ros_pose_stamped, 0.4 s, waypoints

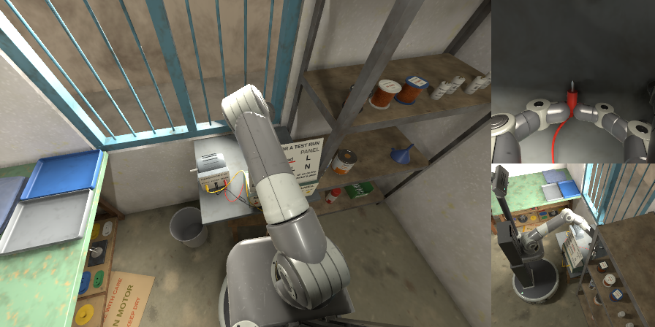R 679 -40 8, -3 -5 -100, -54 -84 6, 3, tips 0 -16 157, 30 104 172, 0 10 159, -30 105 172. Base. Camera 12 147 871, 58 -8 -81, -13 -99 0
pose: {position: {x: 0.6791, y: -0.0395, z: 0.0084}, orientation: {x: 0.960, y: -0.279, z: -0.008, w: 0.028}}
gripper: {position: 0.0032}
thumb: {thumb_x: 0.0000, thumb_y: -0.0161, thumb_z: 0.1570}
index: {index_x: 0.0303, index_y: 0.1043, index_z: 0.1717}
middle: {middle_x: 0.0000, middle_y: 0.0104, middle_z: 0.1594}
ring: {ring_x: -0.0303, ring_y: 0.1047, ring_z: 0.1717}
base: {forward: 0.0000, left: 0.0000, turn_left: 0.000}

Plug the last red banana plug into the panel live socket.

pose: {position: {x: 0.6791, y: -0.0383, z: 0.0295}, orientation: {x: 0.960, y: -0.280, z: -0.007, w: 0.024}}
gripper: {position: 0.0000}
thumb: {thumb_x: 0.0000, thumb_y: -0.0027, thumb_z: 0.1488}
index: {index_x: 0.0303, index_y: 0.0982, index_z: 0.1743}
middle: {middle_x: 0.0000, middle_y: -0.0112, middle_z: 0.1453}
ring: {ring_x: -0.0303, ring_y: 0.1001, ring_z: 0.1738}
base: {forward: 0.0004, left: 0.0000, turn_left: 0.000}
